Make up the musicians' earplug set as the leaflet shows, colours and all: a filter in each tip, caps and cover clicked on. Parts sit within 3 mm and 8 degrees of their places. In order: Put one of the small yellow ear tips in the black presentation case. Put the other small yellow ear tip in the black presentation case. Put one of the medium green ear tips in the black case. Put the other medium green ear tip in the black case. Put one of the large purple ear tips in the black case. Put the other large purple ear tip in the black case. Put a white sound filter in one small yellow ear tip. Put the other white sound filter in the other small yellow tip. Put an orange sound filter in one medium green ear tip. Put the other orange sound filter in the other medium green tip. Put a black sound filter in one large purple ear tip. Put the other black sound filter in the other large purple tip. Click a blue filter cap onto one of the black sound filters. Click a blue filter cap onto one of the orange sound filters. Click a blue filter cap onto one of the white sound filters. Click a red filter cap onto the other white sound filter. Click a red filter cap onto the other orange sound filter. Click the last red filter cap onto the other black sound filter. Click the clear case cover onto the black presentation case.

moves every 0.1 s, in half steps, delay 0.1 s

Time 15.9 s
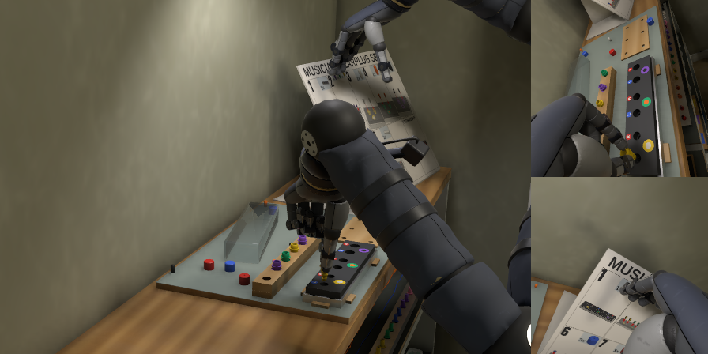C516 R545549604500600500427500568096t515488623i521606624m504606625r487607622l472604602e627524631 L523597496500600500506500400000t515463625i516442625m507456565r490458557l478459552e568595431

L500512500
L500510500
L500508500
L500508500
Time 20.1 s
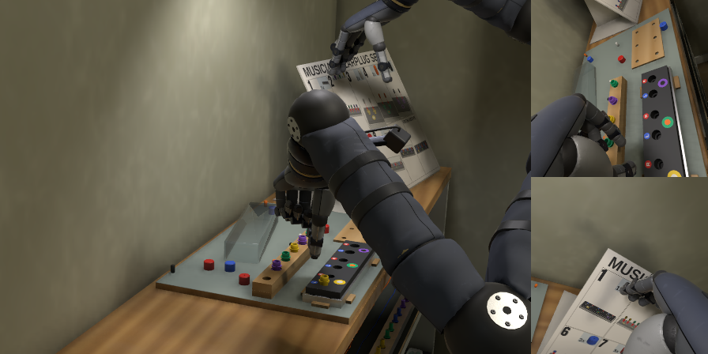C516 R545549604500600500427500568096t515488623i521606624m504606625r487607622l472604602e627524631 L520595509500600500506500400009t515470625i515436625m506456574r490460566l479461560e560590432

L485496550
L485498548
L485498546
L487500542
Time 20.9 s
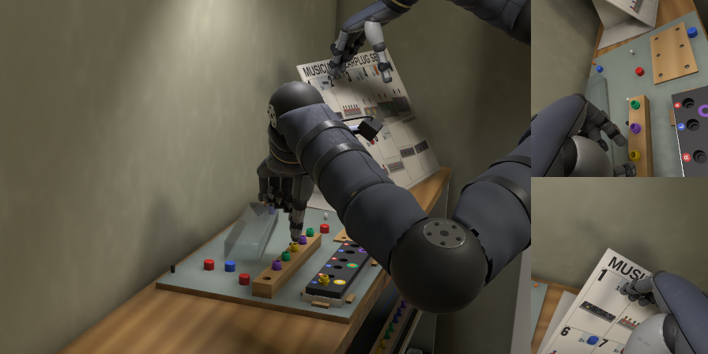C516 R545549604500600500427500568096t515488623i521606624m504606625r487607622l472604602e627525631 L514596526500600500506500400010t515471625i515436625m506456574r490460566l479461560e545574435

L500508502e502506502
Le500504502
hold
hold
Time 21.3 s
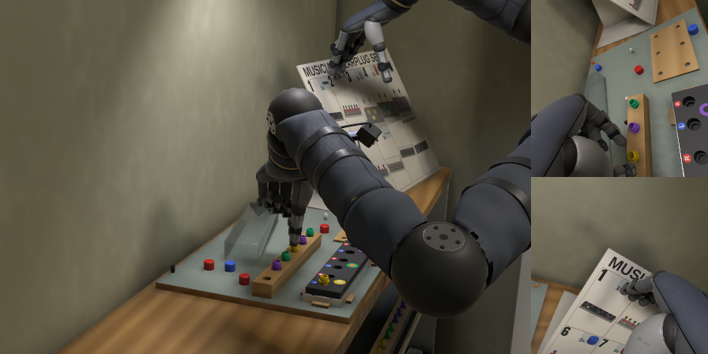C516 R545549604500600500427500568096t515488623i521606624m504606625r487607622l472604602e627525631 L514598527500600500506500400010t515471625i515436625m506456574r490460566l479461560e546575435

L502506498
L502512498
L502514500
L500514500
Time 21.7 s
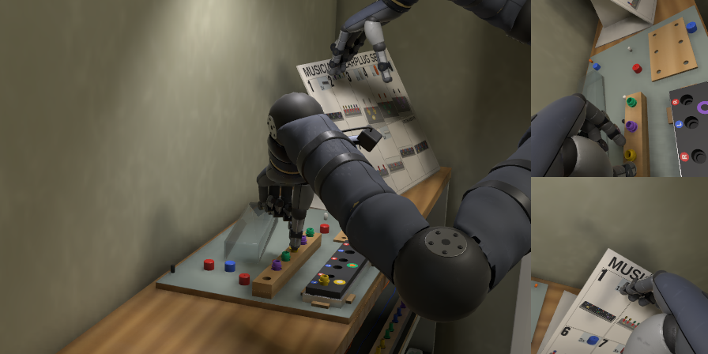C516 R545549604500600500427500568096t515488623i521606624m504606625r487607622l472604602e627525631 L514600526500600500506500400010t515471625i515436625m506456574r490460566l479461560e547576435

hold
L500502500
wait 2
Lt500494500i500505500
hold
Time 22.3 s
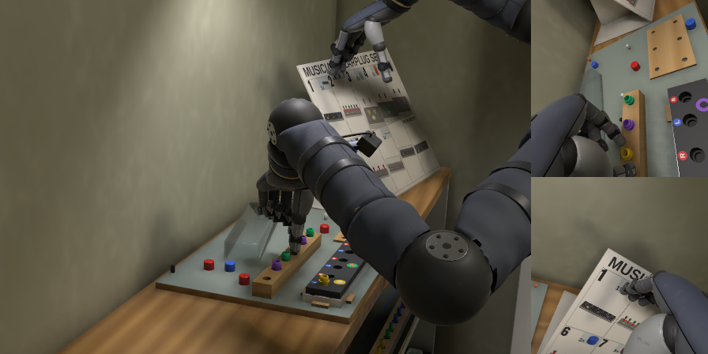C516 R545549604500600500427500568096t515488623i521606624m504606625r487607622l472604602e627525631 L514601526500600500506500400010t515471625i515436625m506456574r490460566l479461560e547577435

Lt500494500i500505500
Lt501495500i501506500
Lt500495500
Lt500498499i500502499
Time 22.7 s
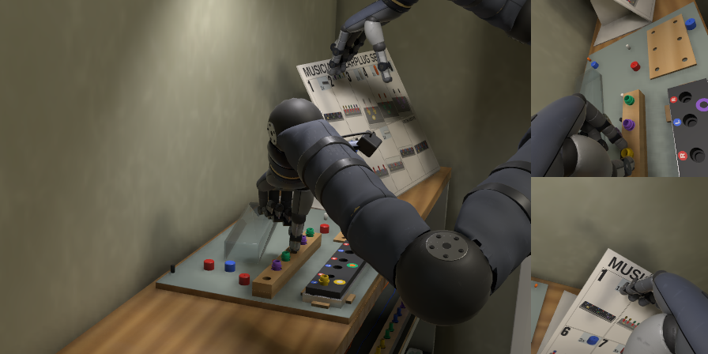C516 R545549604500600500427500568096t515488623i521606624m504606625r487607622l472604602e627525631 L514601526500600500506500400001t515464625i516442626m506456574r490460566l479461560e547577435

Lt501494498i501505498m500501499r500500499l500500499
Lt501492497i501507497m500500497r500500497l500500497
Li501508498l501500497
Lm500500497r500500497
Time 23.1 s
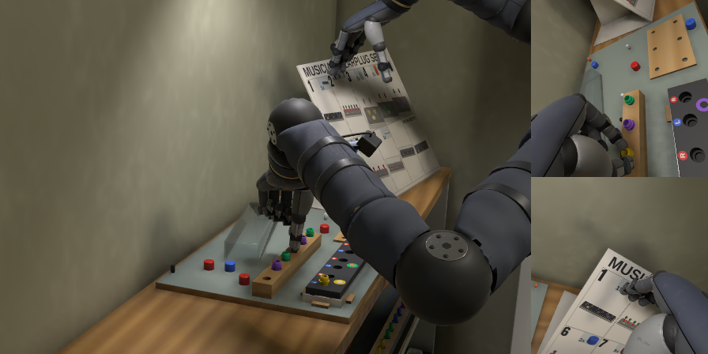C516 R545549604500600500427500568096t515488623i521606624m504606625r487607622l472604602e627525631 L514601526500600500506500400000t515463624i516442625m506456572r490460564l479461558e547577435

Lm500500497r500500497l501499497
Lm500500497
Lm500500497r500500497
L500496500m500500497r500499497l500500498
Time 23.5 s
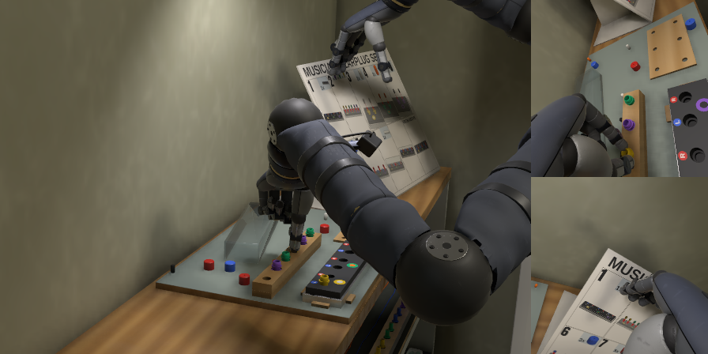C516 R545549604500600500427500568096t515488623i521606624m504606625r487607622l472604602e627525631 L514601526500600500506500400000t515463624i516442626m506456569r490460561l479460555e547577435

L500488500
L500478500m500500497l500499498
L502472502
L504472498r499499499l500499499
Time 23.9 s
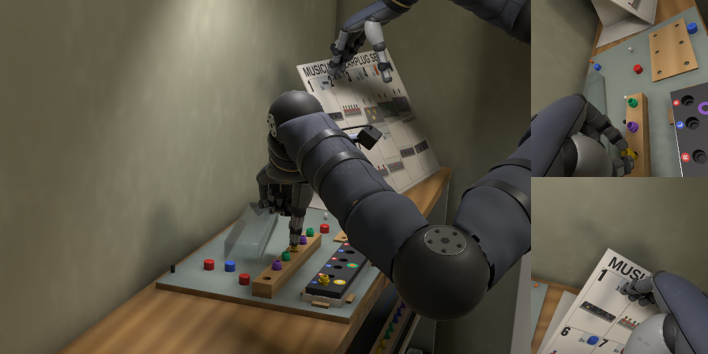C516 R545549604500600500427500568096t515488623i521606624m504606625r487607622l472604602e627525631 L514598526500600500506500400000t515463624i516442626m506456565r490459558l479460553e546576435

L506476488
L510484478
L517492470
L519496464
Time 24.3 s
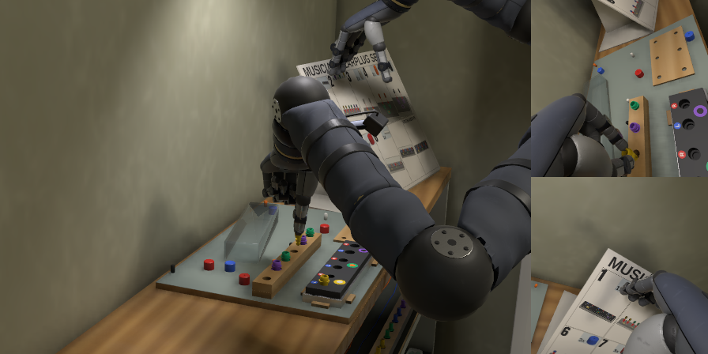C516 R545549604500600500427500568096t515488623i521606624m504606625r487607622l472604602e627525631 L516593523500600501506501400000t515463624i516442626m507456565r490458558l479459552e547576434

L519498462498500500500
L519500462
L519504462
L519504464
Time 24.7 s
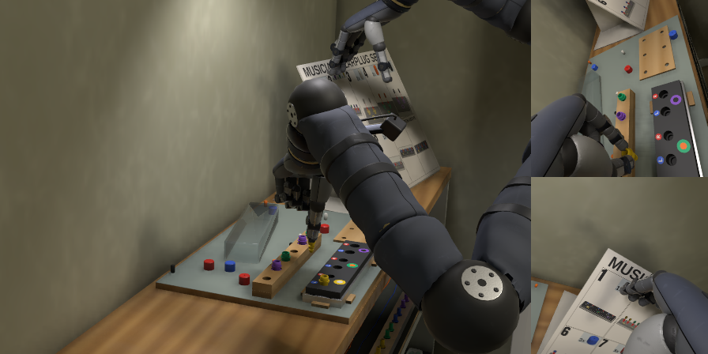C516 R545549604500600500427500568096t515488623i521606624m504606625r487607622l472604602e627525631 L520593515500600500506500400000t515463624i516442626m507456565r490458558l478459552e554584433

L517504466
L517504468
L515504472
L514502476
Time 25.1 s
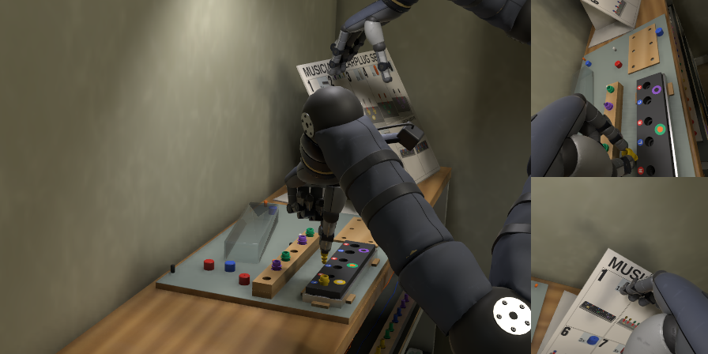C516 R545549604500600500427500568096t515488623i521606624m504606625r487607622l472604602e627525631 L524594507500600500506500400000t515463624i516442626m507456565r490458558l478459552e561591432

L510502480
L508502486
hold
hold
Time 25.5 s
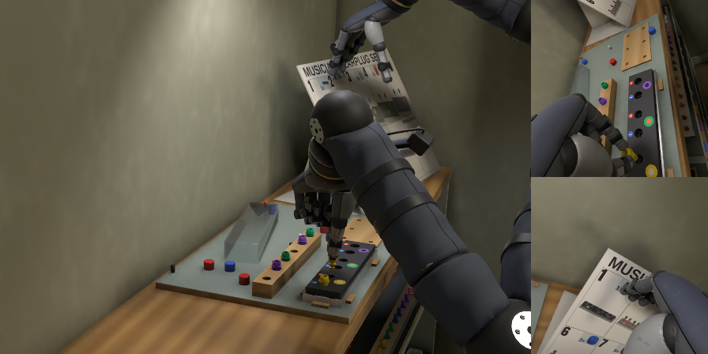C516 R545549604500600500427500568096t515488623i521606624m504606625r487607622l472604602e627525631 L526595503500600500506500400000t515463624i516442626m507456565r490458558l478459552e565594431

hold
L498502502
L496506502
L496508502
L498510502
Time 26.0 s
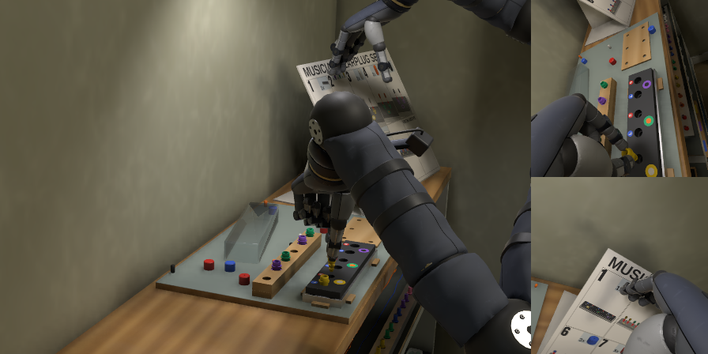C516 R545549604500600500427500568096t515488623i521606624m504606625r487607622l472604602e627525631 L526595503500600500506500400000t515463624i516442626m507456565r490458558l478459552e565594431

L500512502
L502512500
L502510500
L500510500
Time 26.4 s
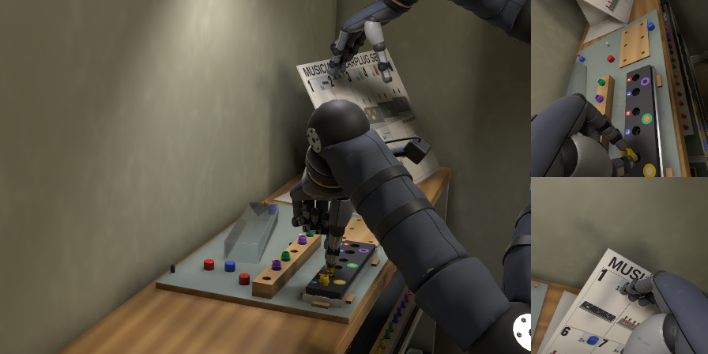C516 R545549604500600500427500568096t515488623i521606624m504606625r487607622l472604602e627525631 L526598504500600500506500400000t515463624i516442626m507456565r490458558l478459552e566595431

L500510500
L500508500
L500508500
L500506500
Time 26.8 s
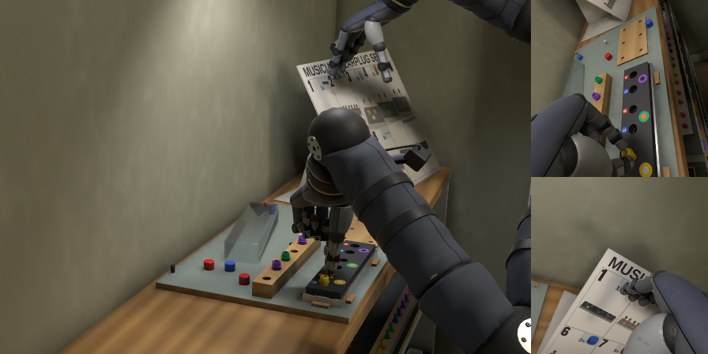C516 R545549604500600500427500568096t515488623i521606624m504606625r487607622l472604602e627525631 L526600504500600500506500400000t515463624i516442626m507456565r490458558l478459552e568596431

L500506500
hold
L500504500
L500500500
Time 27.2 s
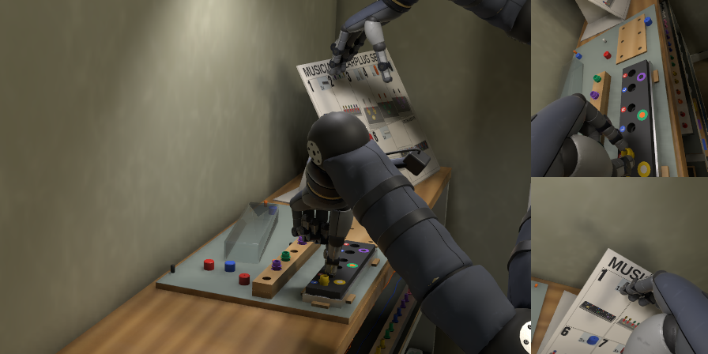C516 R545549604500600500427500568096t515488623i521606624m504606625r487607622l472604602e627525631 L526601504500600500506500400000t515463624i516443626m507456565r490458558l478459552e568596431

hold
hold
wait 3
L500502500
L502504498t500495499i501506498
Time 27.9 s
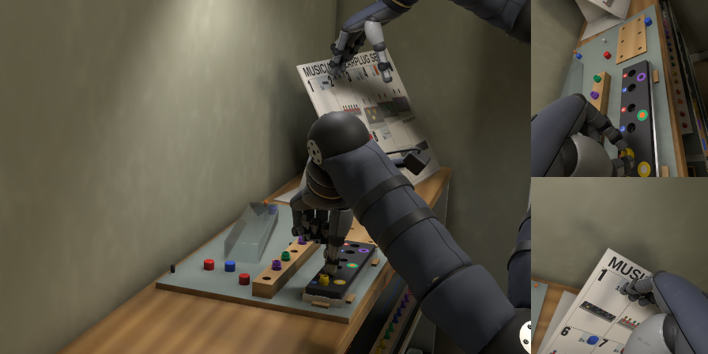C516 R545549604500600500427500568096t515488623i521606624m504606625r487607622l472604602e627525631 L526601504500600500506500400000t515463624i516443626m507456565r490458558l478459552e568596431

Lt500498499i500502499
Lt500501500i500499500
Lt500502500i499497500
Lt500503500i499496500
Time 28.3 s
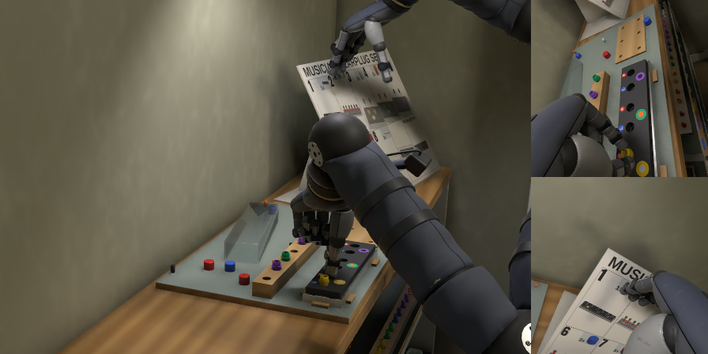C516 R545549604500600500427500568096t515488623i521606624m504606625r487607622l472604602e627525631 L526601503500600500506500400001t515465624i516442626m507456565r490458558l478459552e569597431

Lt500504500i499496500
Lt500503500m500500502r500500501l500500501
Li500498500r500502503
Lm500503504r501503504l500502505
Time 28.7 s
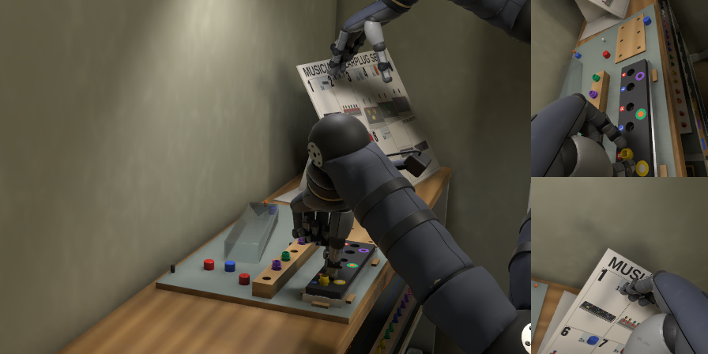C516 R545549604500600500427500568096t515488623i521606624m504606625r487607622l472604602e627525631 L526602503500600500506500400006t515468624i515438626m507456565r490458558l478459552e569597431

Lm500501506r500501506
Li500501500l500500503
Lm500499504r500499503l500500502
Lr500500502
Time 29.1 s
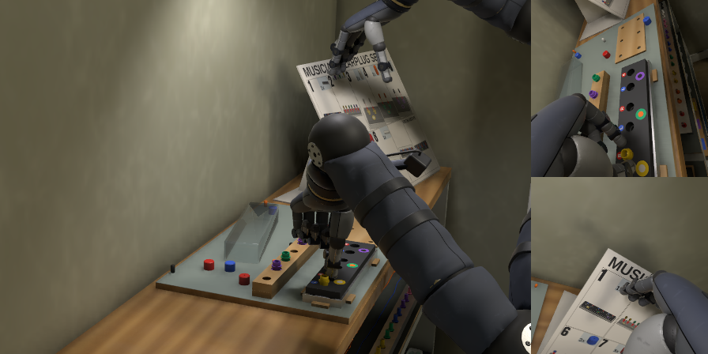C516 R545549604500600500427500568096t515488623i521606624m504606625r487607622l472604602e627525631 L526602503500600500506500400007t515469624i515437626m507457571r490460564l478461557e569597431

L500498500m500500502r500500502
L500488500l501500501
L500478500l501500501
L498472502
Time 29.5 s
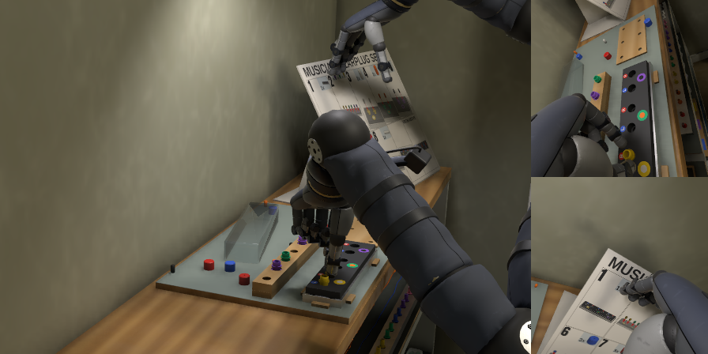C516 R545549604500600500427500568096t515488623i521606624m504606625r487607622l472604602e627525631 L526600503500600500506500400006t515469624i515438626m507457573r490460566l479461558e568596431

L494472508i500499500m499499501l500500501
L482480518
L471492527t501501500i500498500
L467498533t500501500
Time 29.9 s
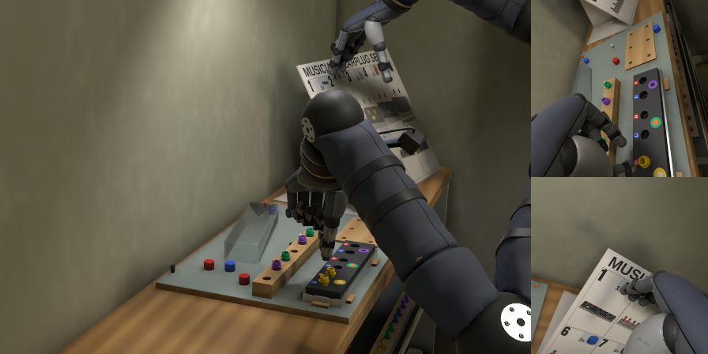C516 R545549604500600500427500568096t515488623i521606624m504606625r487607622l472604602e627525631 L523595506500600500506500400007t515469624i516437626m506456574r490460566l479461559e563592432

L467498535t500502500
L467498535
L467498533
L471502527
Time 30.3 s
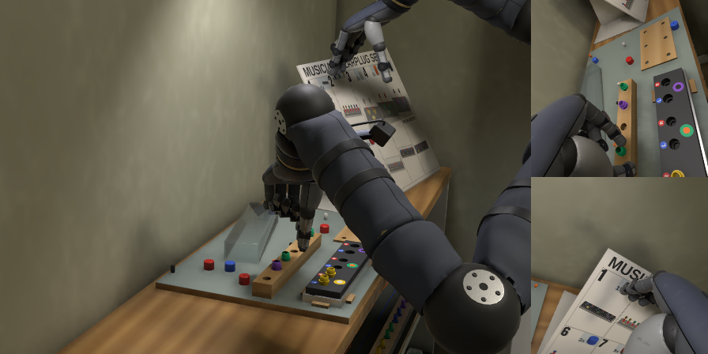C516 R545549604500600500427500568096t515488623i521606624m504606625r487607622l472604602e627525631 L515595514500600499506499400010t515471625i516436626m506456575r490460566l479461559e554585433

L478506520
L488512512
L496516506
L500512502
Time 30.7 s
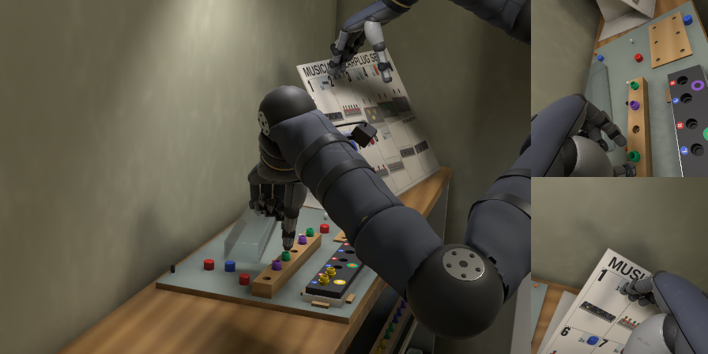C516 R545549604500600500427500568096t515488623i521606624m504606625r487607622l472604602e627525631 L511597517500600500506500400010t515471625i516436626m506456575r490460566l479461559e550580434

hold
hold
L500506502
L498514502
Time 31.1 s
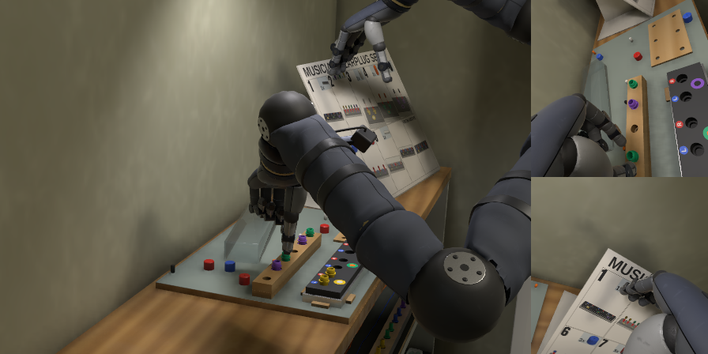C516 R545549604500600500427500568096t515488623i521606624m504606625r487607622l472604602e627525631 L511598518500600500506500400010t515471625i516436626m506456575r490460566l479461559e550581434

L498518502
L500516502
L500510500
hold
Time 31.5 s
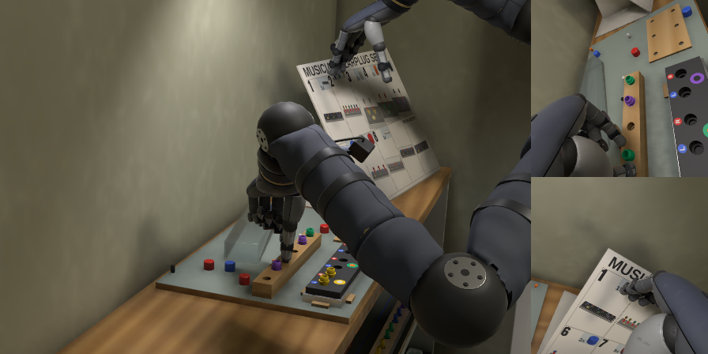C516 R545549604500600500427500568096t515488623i521606624m504606625r487607622l472604602e627525631 L511601518500600500506500400010t515471625i516436626m506456575r490460566l479461559e551583434

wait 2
Lt500494500i500506500
hold
Lt500494500i500507500
Lt500495500i501507500
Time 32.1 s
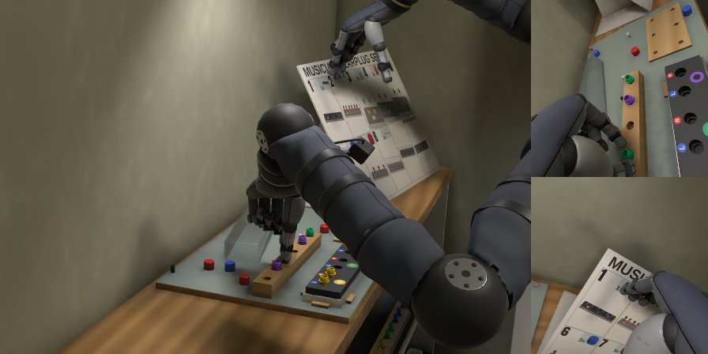C516 R545549604500600500427500568096t515488623i521606624m504606625r487607622l472604602e627525631 L511602518500600500506500400004t515467625i516440626m506456575r490460566l479461559e551583434

Lt500499499i500503499
Lt501495498i501506497m500500499r500500499l500500499
Lt501492497i501508496m501500497r500500497l500500497
Li501507498l501500497
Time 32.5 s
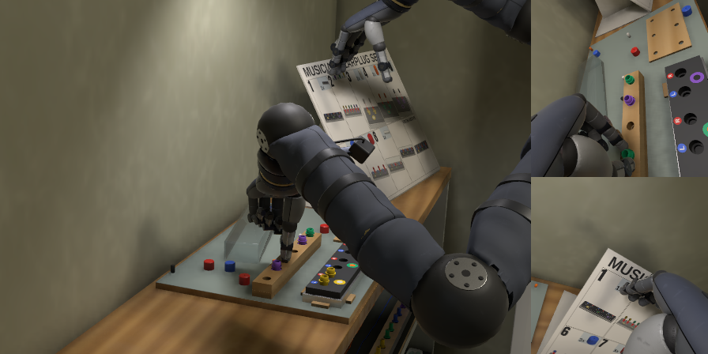C516 R545549604500600500427500568096t515488623i521606624m504606625r487607622l472604602e627525631 L511602518500600500506500400001t515466624i516443626m506456574r490460566l479461559e551583434

Lm500500497r500500497
Lm500500497r500500497l501499498
Lm500500497l500500498
Lm500500497r500500497l500500498
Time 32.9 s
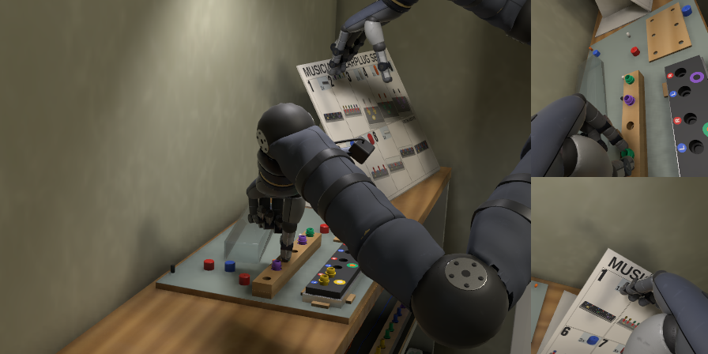C516 R545549604500600500427500568096t515488623i521606624m504606625r487607622l472604602e627525631 L511602518500600500506500400000t515465624i516443626m506456571r490460563l479460556e551583434

Lm500500497r500500497l500500498
L500494500
L500486500m500500497r500499498l500499498
L500476500
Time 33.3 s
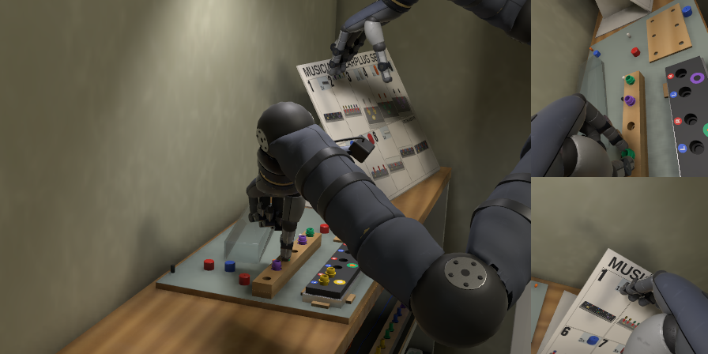C516 R545549604500600500427500568096t515488623i521606624m504606625r487607622l472604602e627525631 L511601518500600500506500400000t515465624i516443626m506456567r490460559l479460553e551583434

L502468500
L508468498i501507497m500500499r500499499
L518476494
L530484489
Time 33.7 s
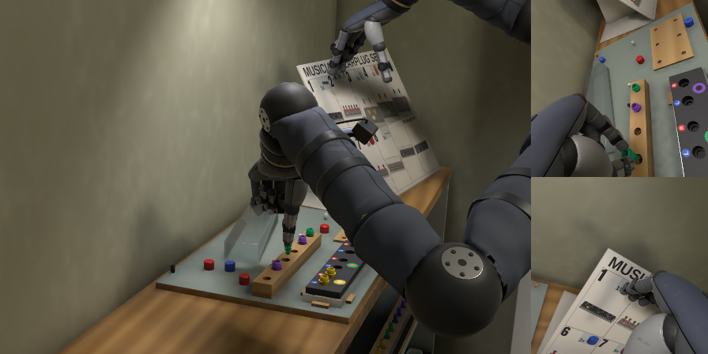C516 R545549604500600500427500568096t515488623i521606624m504606625r487607622l472604602e627525631 L512594517500600500506500400000t515465624i516444626m506456565r490459558l478459552e550580434

L538492485
L542498485
L542504487
L540506487
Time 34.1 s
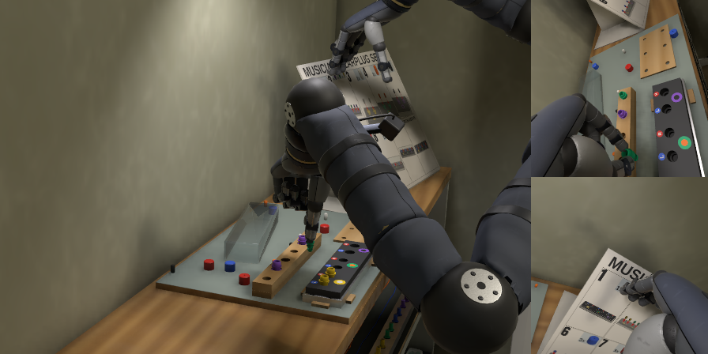C516 R545549604500600500427500568096t515488623i521606624m504606625r487607622l472604602e627525631 L520593514500600500506500400000t515465624i516444625m506456565r490459558l478459552e554585433

L536508487
L532508489
L526506491
L516504496
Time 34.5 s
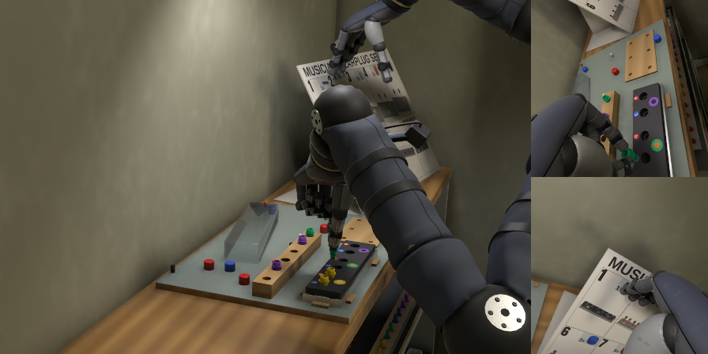C516 R545549604500600500427500568096t515488623i521606624m504606625r487607622l472604602e627525631 L528595512500600500506500400000t515465624i516444625m506456565r490459558l478459552e560590433

L508502498
L502500500
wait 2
L498502500
L498504502
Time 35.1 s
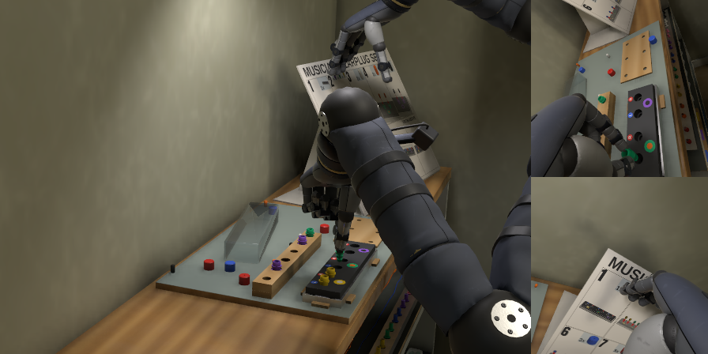C516 R545549604500600500427500568096t515488623i521606624m504606625r487607622l472604602e627525631 L529595512500600500506500400000t515465624i516444625m506456565r490459558l478459552e561592432

L498508504
L498510502
L500512500
L500512500
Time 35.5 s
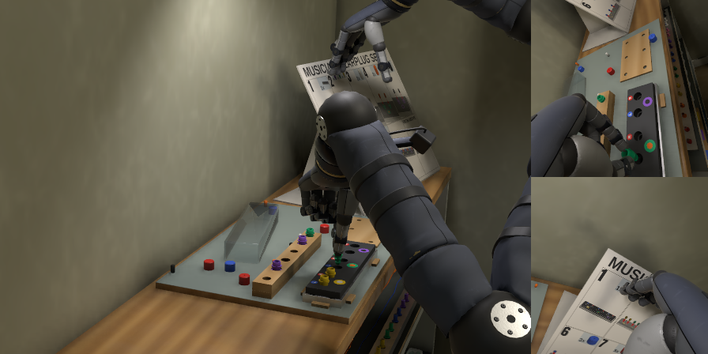C516 R545549604500600500427500568096t515488623i521606624m504606625r487607622l472604602e627525631 L529597512500600500506500400000t515465624i516444625m506456565r490459558l478459552e562592432

L502512500
L502510500
L500508500
L500508500
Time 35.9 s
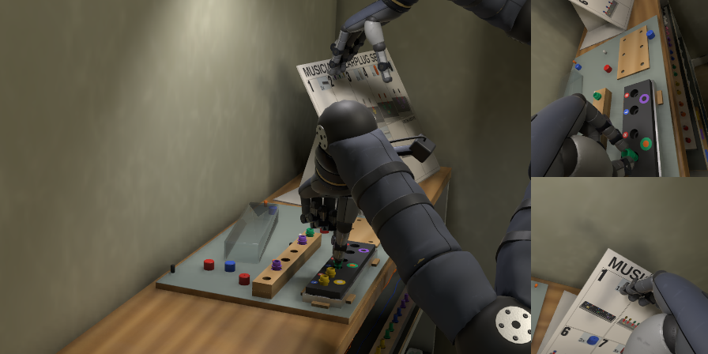C516 R545549604500600500427500568096t515488623i521606624m504606625r487607622l472604602e627525631 L529599512500600500506500400000t515465624i516444625m506456565r490459558l478459552e563594432

L500508500
L500506500
L500504500
hold
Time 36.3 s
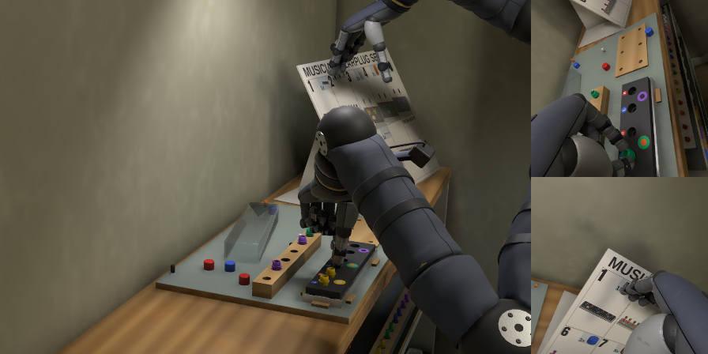C516 R545549604500600500427500568096t515488623i521606624m504606625r487607622l472604602e627525631 L529601512500600500506500400000t515465624i516444625m506456565r490459558l478459552e564594432

L500502500
hold
hold
hold
